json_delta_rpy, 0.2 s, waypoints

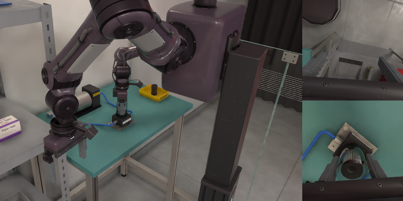R 467 -155 85, 0 0 -100, -59 81 0, 56. L 239 440 257, 0 0 -100, 0 100 0, 110. Base. Camera -259 899 831, 41 -78 -47, -87 -50 6

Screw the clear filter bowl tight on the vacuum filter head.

{"right": {"position": {"x": 0.2, "y": 0.2, "z": 0.4}, "rotation": {"roll": -0.1, "pitch": 0.0, "yaw": -6.1}, "grip": 0.42}, "left": {"position": {"x": -0.2, "y": 0.0, "z": 0.1}, "rotation": {"roll": 0.1, "pitch": 0.0, "yaw": 0.0}}, "base": {"forward": 0.1, "left": 0.1, "turn_left": 0.0}}
